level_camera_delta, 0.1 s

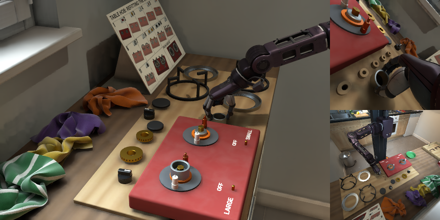R 161 551 947, 0 100 0, -100 0 8, 35, tips 12 14 104, 20 63 105, 5 61 105, -8 34 50, -17 34 45. Base. Camera 586, 0 49 87, 100 0 0

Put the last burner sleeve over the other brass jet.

R499487497500500500485t501513498i499493499m500494499r499500498l500500498 B500500500
